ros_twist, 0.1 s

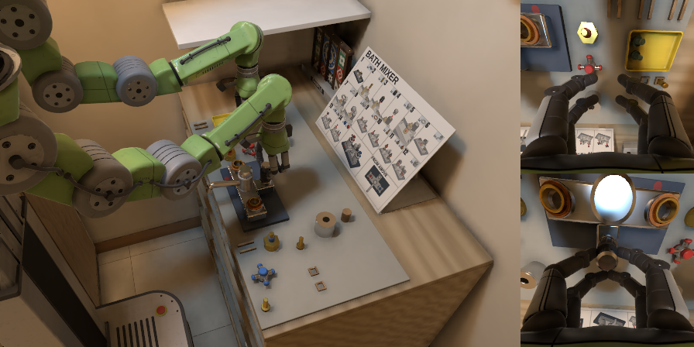R 564 55 95, 0 0 -100, -11 99 0, 24, tips 19 -20 146, 18 20 146, -18 6 141, -18 -6 141. L 564 265 124, 0 0 -100, 0 100 0, 27, tips 19 22 146, 18 -22 147, -18 -21 146, -18 21 146. Base. Camera 280 -682 896, 22 66 -72, 95 -32 0

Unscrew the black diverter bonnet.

right_twist: {linear: {x: -0.022, y: 0.038, z: 0.002}, angular: {x: 0.00, y: 0.01, z: 2.07}}
right_gripper: {position: 0.009}
right_thumb: {thumb_x: 0.009, thumb_y: -0.013, thumb_z: 0.012}
right_index: {index_x: 0.000, index_y: 0.009, index_z: 0.010}
right_middle: {middle_x: 0.000, middle_y: 0.012, middle_z: 0.014}
right_ring: {ring_x: 0.000, ring_y: -0.012, ring_z: 0.012}
left_twist: {linear: {x: 0.000, y: 0.000, z: 0.000}, angular: {x: 0.00, y: 0.00, z: 0.00}}
left_gripper: {position: 0.027}
left_thumb: {thumb_x: 0.000, thumb_y: 0.000, thumb_z: 0.000}
left_index: {index_x: 0.000, index_y: 0.000, index_z: 0.000}
left_middle: {middle_x: 0.000, middle_y: 0.000, middle_z: 0.000}
left_ring: {ring_x: 0.000, ring_y: 0.000, ring_z: 0.000}
cmd_vel: {linear: {x: 0.000, y: 0.000}, angular: {z: 0.00}}
